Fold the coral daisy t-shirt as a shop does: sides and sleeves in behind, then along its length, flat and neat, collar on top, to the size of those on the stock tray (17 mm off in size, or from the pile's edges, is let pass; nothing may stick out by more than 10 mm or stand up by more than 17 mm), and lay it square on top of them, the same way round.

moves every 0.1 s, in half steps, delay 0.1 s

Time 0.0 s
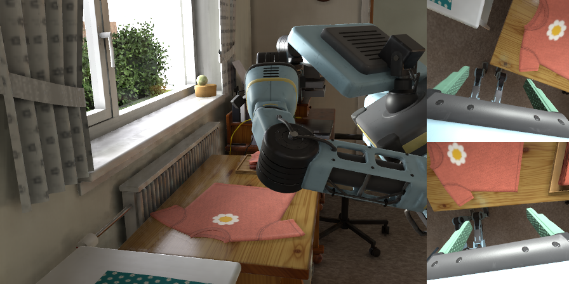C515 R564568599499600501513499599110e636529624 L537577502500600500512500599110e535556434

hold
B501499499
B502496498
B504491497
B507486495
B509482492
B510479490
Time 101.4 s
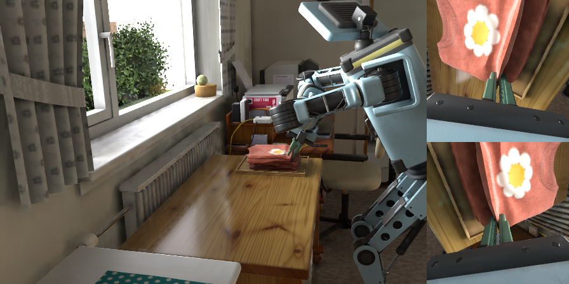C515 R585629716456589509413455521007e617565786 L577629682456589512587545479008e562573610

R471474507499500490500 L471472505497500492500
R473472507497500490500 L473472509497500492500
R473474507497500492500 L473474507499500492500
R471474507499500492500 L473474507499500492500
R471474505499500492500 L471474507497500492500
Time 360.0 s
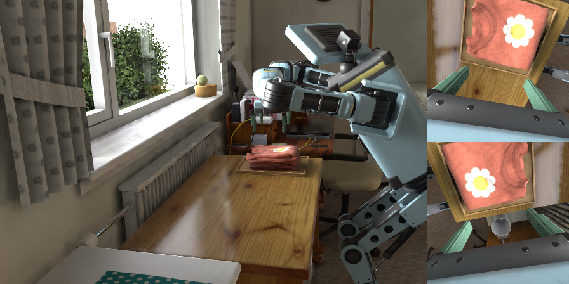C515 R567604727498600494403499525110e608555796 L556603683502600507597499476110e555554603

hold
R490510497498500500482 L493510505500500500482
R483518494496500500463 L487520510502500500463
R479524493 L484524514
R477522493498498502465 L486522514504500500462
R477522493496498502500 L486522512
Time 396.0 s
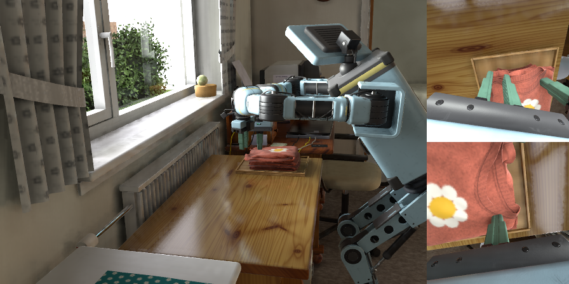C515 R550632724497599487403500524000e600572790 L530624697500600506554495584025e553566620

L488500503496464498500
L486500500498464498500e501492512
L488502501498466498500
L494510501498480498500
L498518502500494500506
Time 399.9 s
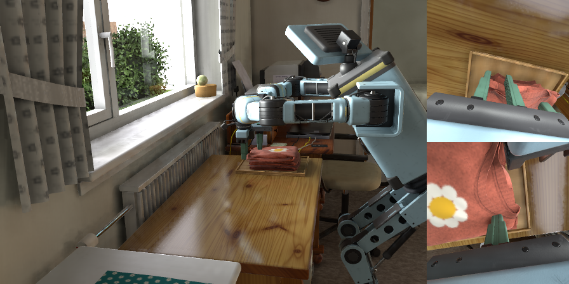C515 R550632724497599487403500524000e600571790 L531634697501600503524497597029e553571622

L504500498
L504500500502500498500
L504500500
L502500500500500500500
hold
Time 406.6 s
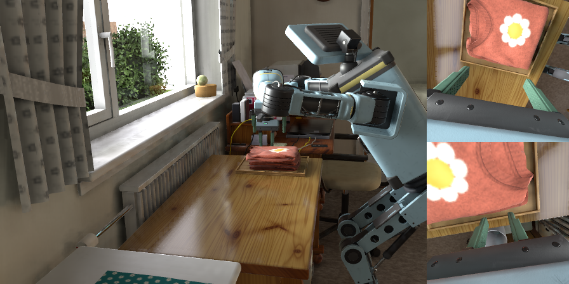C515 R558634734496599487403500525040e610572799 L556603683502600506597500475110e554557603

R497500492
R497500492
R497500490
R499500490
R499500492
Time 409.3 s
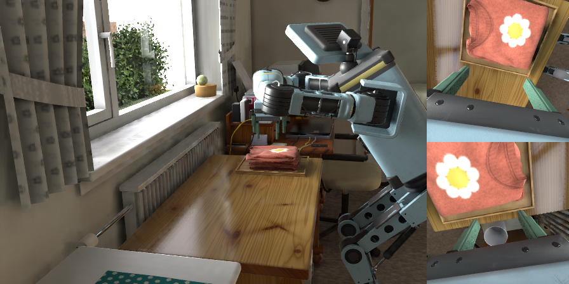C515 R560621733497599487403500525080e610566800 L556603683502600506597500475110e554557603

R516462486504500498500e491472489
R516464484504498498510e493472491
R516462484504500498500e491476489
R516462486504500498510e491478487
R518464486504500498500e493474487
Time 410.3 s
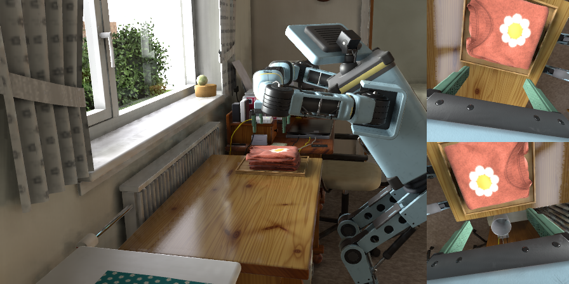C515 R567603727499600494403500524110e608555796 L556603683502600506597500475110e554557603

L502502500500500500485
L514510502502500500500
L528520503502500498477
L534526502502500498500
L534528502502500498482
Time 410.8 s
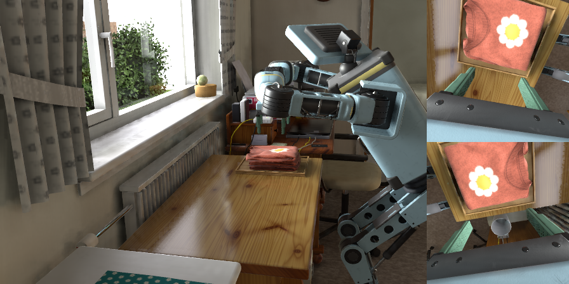C515 R567603727499600494403500524110e607555795 L559605683502600507597500475081e554559603

L534526502504500500500
L534526504504500500483
L534526504e500504504
L534526504502500498483
L534526504
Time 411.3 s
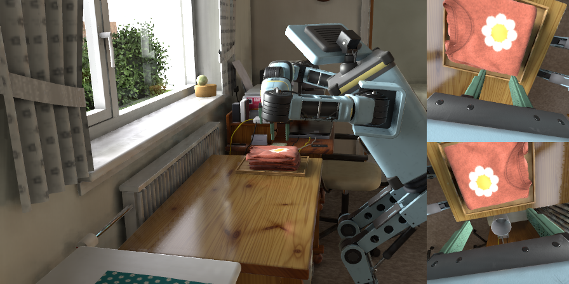C515 R567603726499600494403500524110e607554795 L568613684502599510597500475048e554562603

L536528502502500498482
L534524502504498498500
L534524502502500498482
L534526504502500498500
L532526504
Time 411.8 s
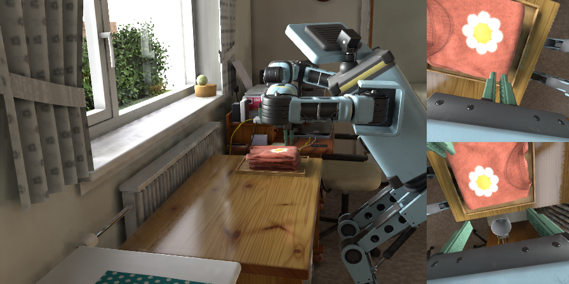C515 R567603726499600494403500524110e607554795 L577620685503599512597500476002e553566605

L520524502502500500500
L506522501
L498520500
L498520500
L498520500
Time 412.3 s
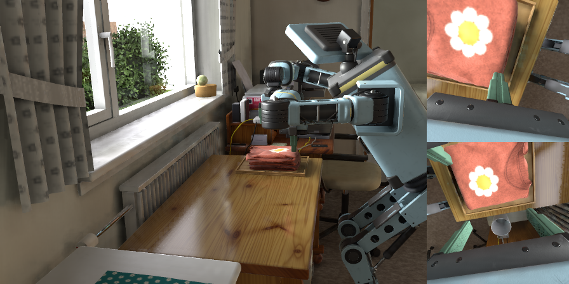C515 R567603727499600494403500524110e607554795 L582626685503599514597500476000e553570606

L498520500
L498520500
L500520502
L500512500
L500504500
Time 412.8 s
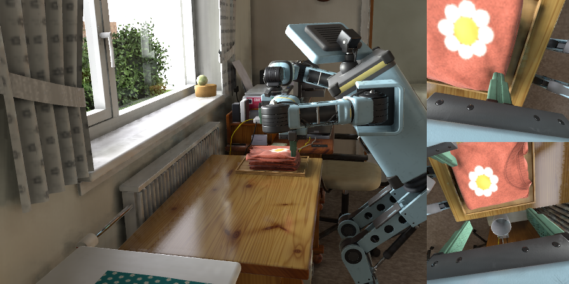C515 R567603727499600494403500524110e607554795 L581631686503599514597500476000e553573606

hold
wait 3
L500504500
L500508502
L500510502
L500510502
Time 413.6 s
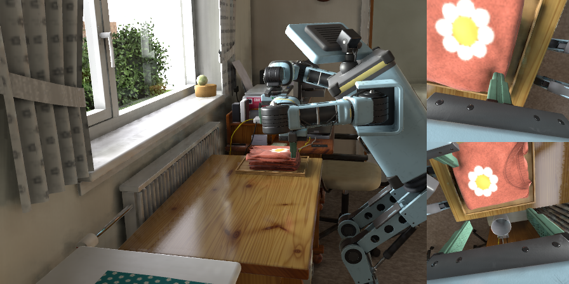C515 R567603726499600494403500524110e607554795 L581633686503599514597500476000e553574606

hold
L500510500
hold
L500510500
hold
L500512502
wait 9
L500488500
L500476502
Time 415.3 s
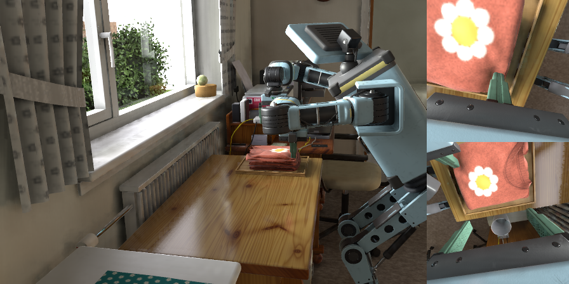C515 R567603726499600494403500524110e607554795 L581633686503599514597500476000e553574607

L500468502
L502464502
L504474515
L509490529
L510498535
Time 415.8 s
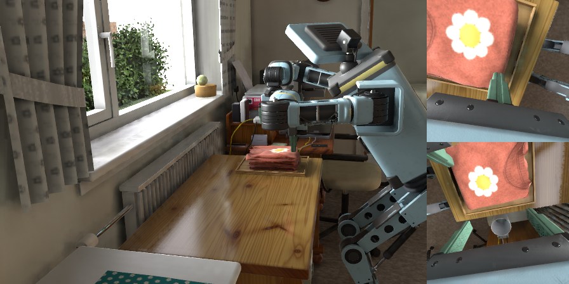C515 R567603726499600494403500524110e607554795 L582625687503599514597500476000e553570608

L510502533
L506510521
L501518506
L498520500
L498522500
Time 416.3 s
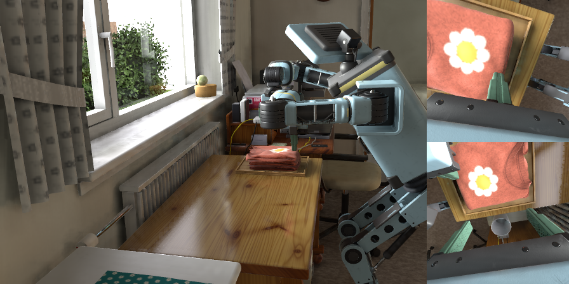C515 R567603727499600494403500524110e607554795 L584627694503599513597500476000e553572615

L498522500
L500520500e500504500
L498512500
hold
L500502500
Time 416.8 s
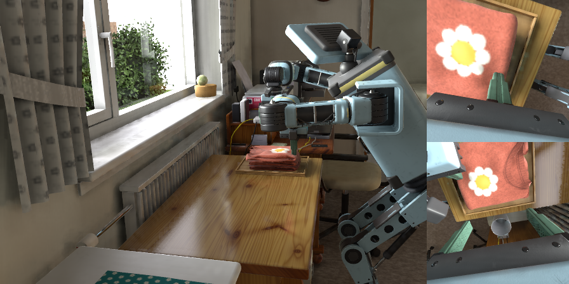C515 R567603727499600494403500524110e607554795 L583632694503599514597500476000e553574615

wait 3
L500504500
L500506502
L500508502
L500510502
L500510500500500498500
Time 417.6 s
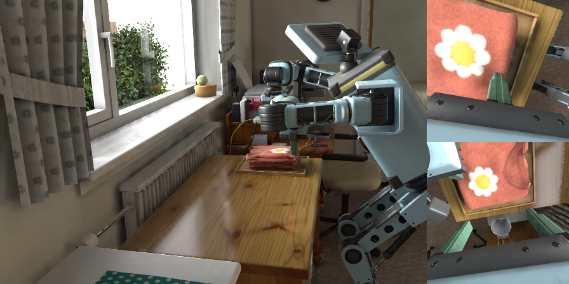C515 R567603727499600494403500524110e607554795 L583633694503599514597500476000e553574615

hold
L500510500
hold
L500512500
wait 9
L500514500
hold
hold
L500488500
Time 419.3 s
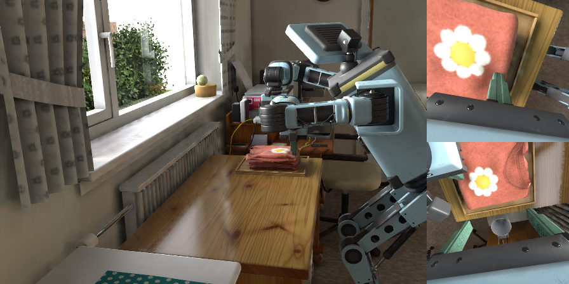C515 R567603726499600494403500524110e607554795 L583633694503599514597500476000e553575615

L500476500
L500466502
L502462504498500500500
L504474515
L509490527
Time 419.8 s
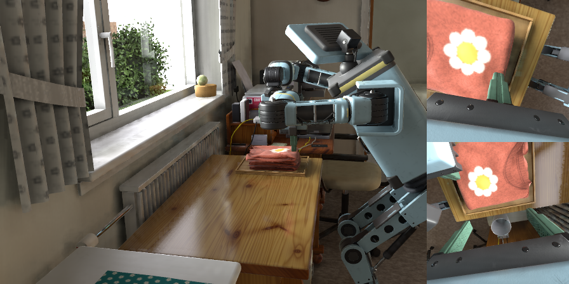C515 R567603726499600494403500524110e607554795 L583627694504599513597499476000e553571616

L510498531
L510500531
L506510519
L501518506
L498522500
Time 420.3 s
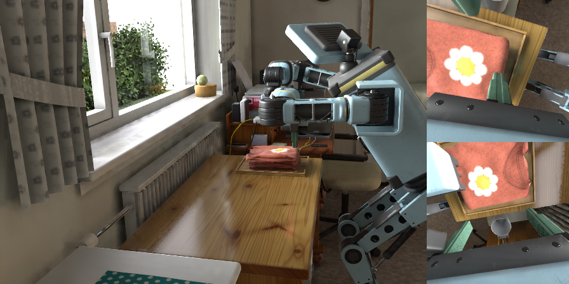C515 R567603727499600494403500524110e607554795 L586626701504599513597499476000e553571624

L498522500
L498522500
L498520502
L500512500
L500504500
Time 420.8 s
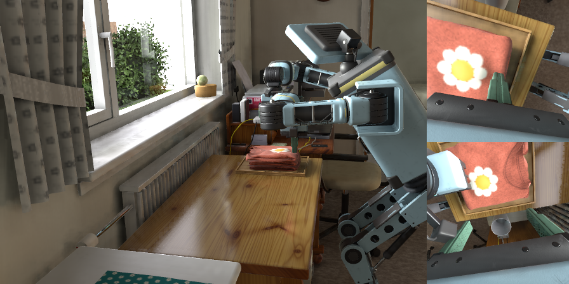C515 R567603727499600494403500524110e607554795 L585632701504599513597499476000e553575624

L500502500
hold
hold
L500506500
L500508502
L500510502
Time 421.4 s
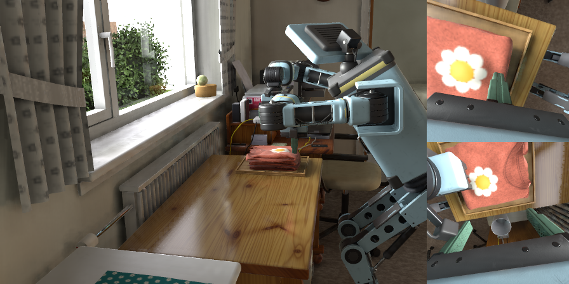C515 R567603727499600494403500524110e607554795 L585632701504599513597499476000e553575624

hold
L500510500
hold
L500512500
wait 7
L500514502
hold
L500512500
hold
hold
L500488500
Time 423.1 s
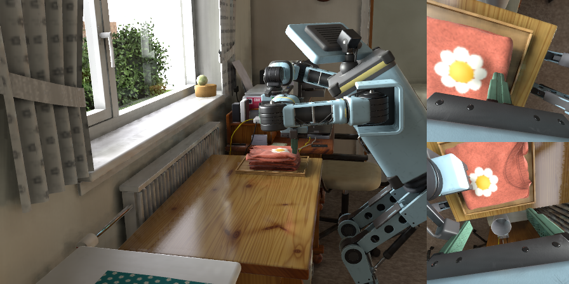C515 R567603726499600494403500524110e607554795 L585633702503599513597500476000e553575624

L500476500
L500470502502502500500
L498464498502502500517
L486458484
L471458472500500500532
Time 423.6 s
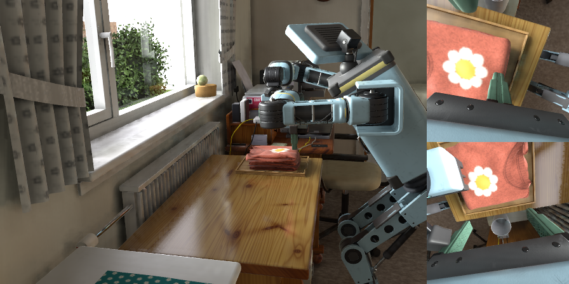C515 R567603727499600494403500524110e607554795 L585627702504599514597500475002e553572623

L464458467
L464460465500500500520
L464460465
L464460467498500500515
L465470474
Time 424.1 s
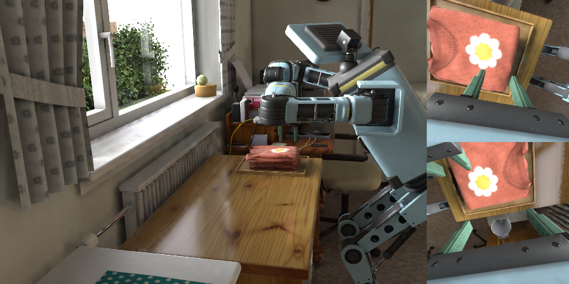C515 R567603727499600494403500524110e607554795 L576615693504599514597500475050e553567612

L466480482496500500512e502482480
L467484486496500502500
L467484488496500502512
L469484488496500502500
L467484486496500502512
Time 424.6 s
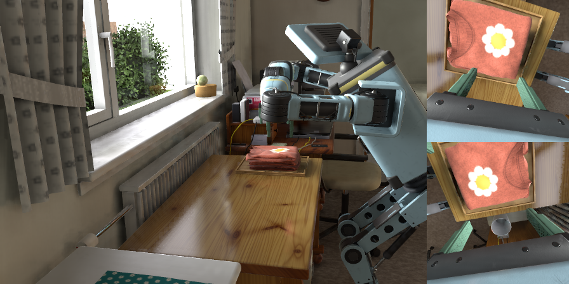C515 R567603727499600494403500524110e607554795 L567609688503599511597500475086e553563606

L467484486
L467484486498498502512
L469486486496500502500
L471486489496500502500
L481492494
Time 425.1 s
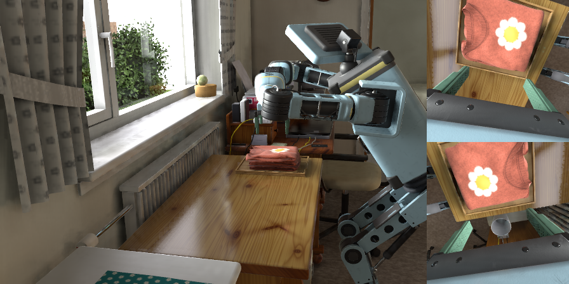C515 R567603726499600494403500524110e607554795 L558605684502600508597500475110e554561604

L492496497
hold
hold
L510514501500500500484
L520526502502500498469
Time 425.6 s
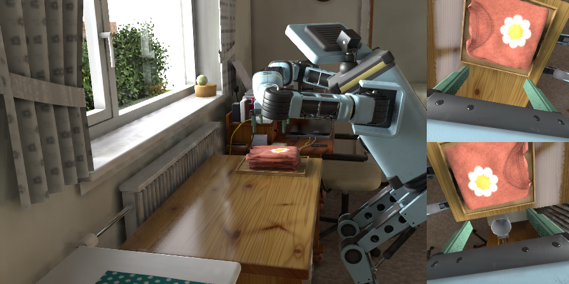C515 R567603727499600494403500524110e607554795 L556604683502600507597500475110e554560604

L524530501
L522528501504500500468
L522530503504500500500
L522530501502500498481e500510498
L524530503502500498500
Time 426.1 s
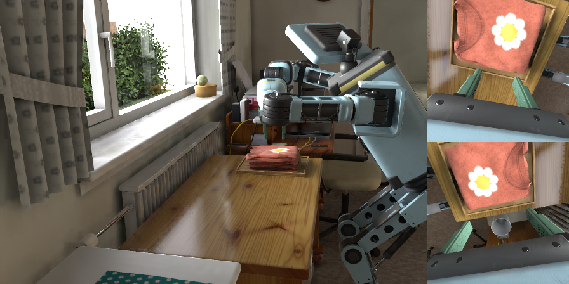C515 R567603726499600494403500524110e607554795 L562612684502600509597500475056e554565603

L524528501504500498483
L524528501
L522528501502500500483
L522530503504500500500
L520528502
